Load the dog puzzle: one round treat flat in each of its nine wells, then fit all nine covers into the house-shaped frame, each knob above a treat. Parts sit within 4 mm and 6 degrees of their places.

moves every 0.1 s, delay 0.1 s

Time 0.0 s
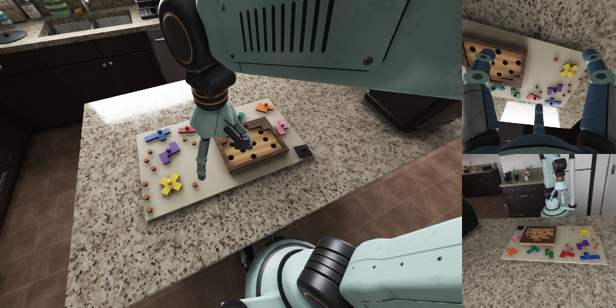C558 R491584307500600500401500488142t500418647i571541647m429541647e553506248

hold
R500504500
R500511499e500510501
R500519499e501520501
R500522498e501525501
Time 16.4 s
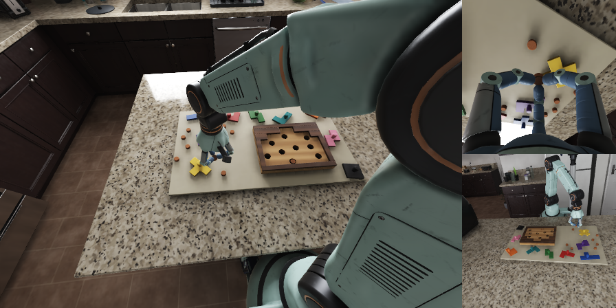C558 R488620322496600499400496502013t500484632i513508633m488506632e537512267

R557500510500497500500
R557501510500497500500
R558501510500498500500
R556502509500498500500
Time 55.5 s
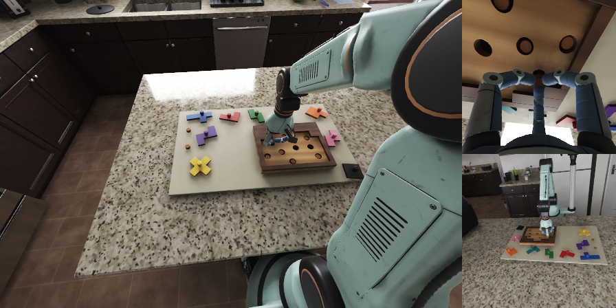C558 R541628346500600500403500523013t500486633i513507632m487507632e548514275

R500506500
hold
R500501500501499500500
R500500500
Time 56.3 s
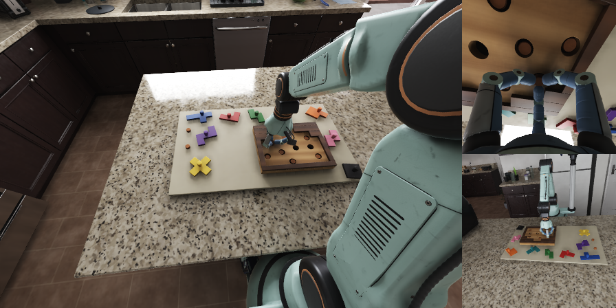C558 R541630346500600500403500523013t500485633i513507632m487507632e548515276

Rt500497500i503502500m497502500
R500499500t500494500i505503500m495503500
R499492500t500494500i505503500m495503500
R497484499i504502500
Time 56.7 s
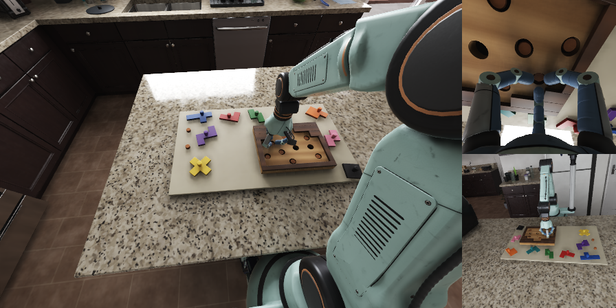C558 R541629346500600500403500523021t500481633i516509632m484509632e548515276

R486478499t500498500
R472476499
R455482499500499500500
R444491499
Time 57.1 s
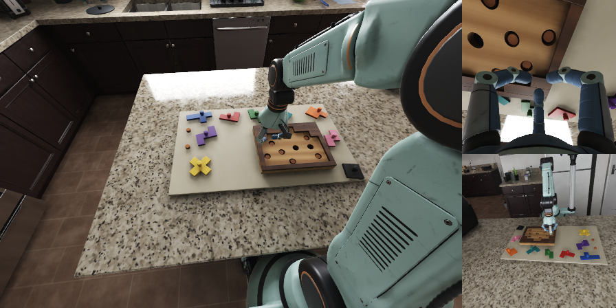C558 R532620345500600501403500523027t500478633i519511632m481510632e546513272

R438497500
R438501499
R438502499500499501500
R439502499
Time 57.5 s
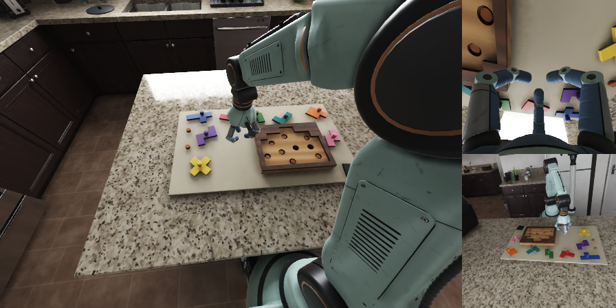C558 R505619345501600501402501522027t500478633i519511632m481511632e539515275

R439502499499499501500
R440501500
R439501501500499501500
R439503500
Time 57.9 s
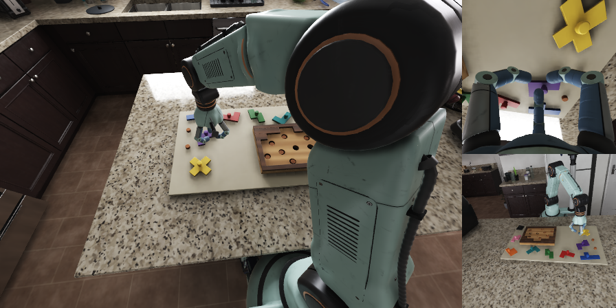C558 R478619345501600500402501520027t500478633i519511632m481511632e528520281

R446510500
R457517500
R473521500
R488520500
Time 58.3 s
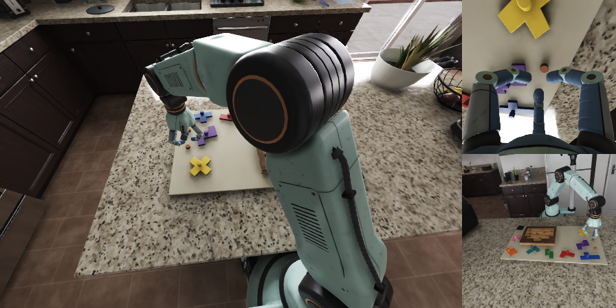C558 R456624344501600500402501520027t500478633i519511632m481511632e515530287

R497512501
hold
hold
hold
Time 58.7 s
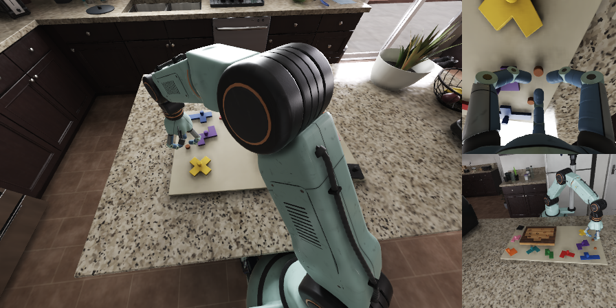C558 R454628345500600500402500520027t500478633i519511632m481511632e512533288

R500507499500499500500
R501514499
R501515499
R500512500
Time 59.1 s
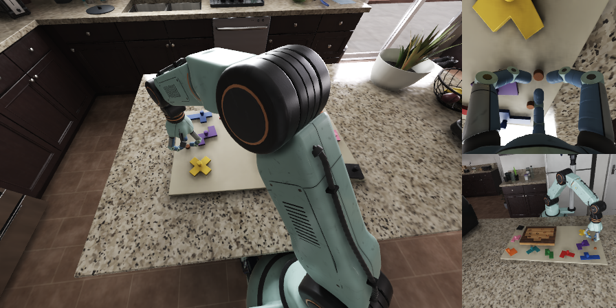C558 R455632344500600500402500519027t500478633i519511632m481511632e511533289

R500507500
hold
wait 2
R500500500t500506500i496498500m504498500
R500501500
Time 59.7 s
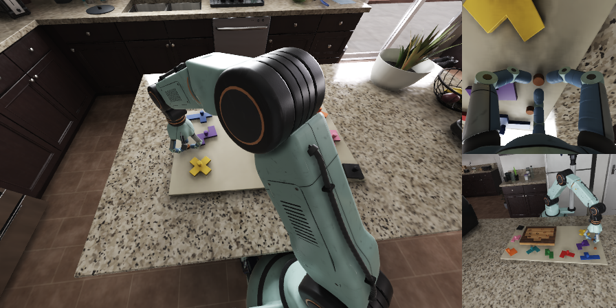C558 R455635344500600500402500519027t500478633i519511632m481511632e510534290

Rt500505500i496498500m504498500
Rt500504500i496498500m504498500
Rt500504500i496498500m504498500
Rt500504500i496498500m504498500
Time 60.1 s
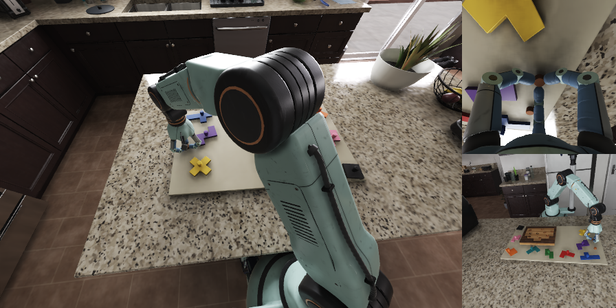C558 R455635344500600500402500519017t500485633i515508632m486508632e510534290

Rt500500499i498499499m501499499
R500500500t500502497i496497496m504498496
R500494500i495497496
R502485500i496498497
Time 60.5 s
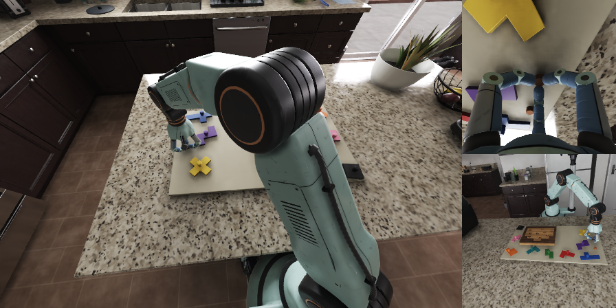C558 R455634344500600500402500519013t500486632i513507632m487507632e511534289

R510476499
R521471499500501500500t500503498i495497497m505497497
R537473499t500504498i494497496m506497497
R551480498
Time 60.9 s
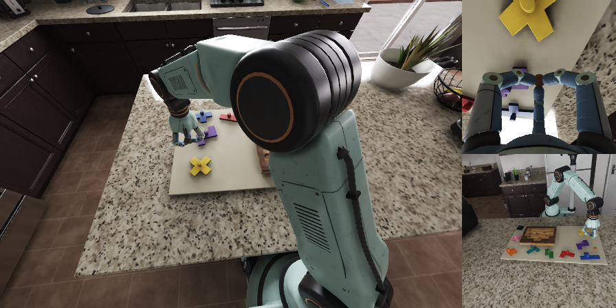C558 R461624344500600500402500520013t500486632i513507632m487507632e515529286

R559488498i494496496
R560495497m506496496
R561499498500501499500
R561501501
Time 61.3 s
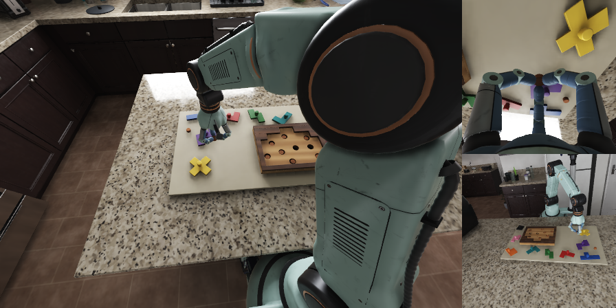C558 R487619343499600500402499520013t500486632i513507632m487507632e530519279

R562501500
R561501497499501499500
R559500496
R560500496
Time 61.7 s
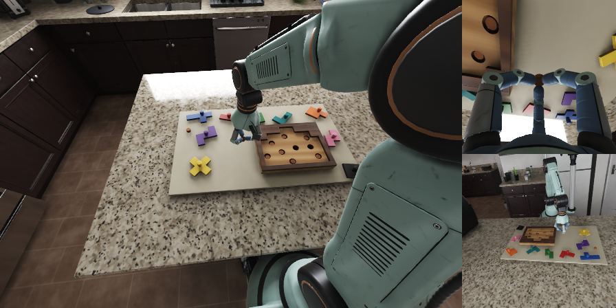C558 R514620342499600500402499522013t500486632i513507632m487507632e541514273

R560499497
R559499499500501499500
R559499500
R559500500
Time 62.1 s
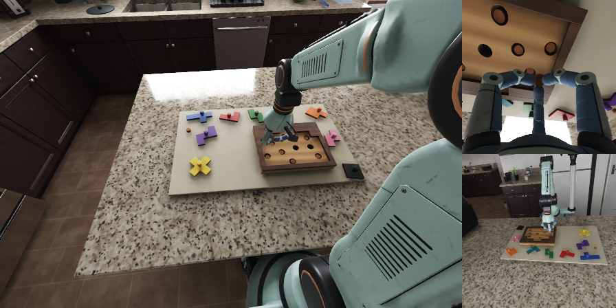C558 R540619341499600500403499522013t500486632i513507632m487507632e548511268

R552506499
R542511498500501499500
R528515498
R514517499
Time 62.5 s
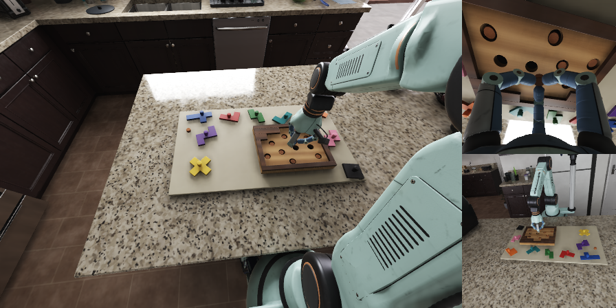C558 R561622340499600500403499523013t500486632i513507632m487507632e552511268

R505512500
R501504500
hold
hold
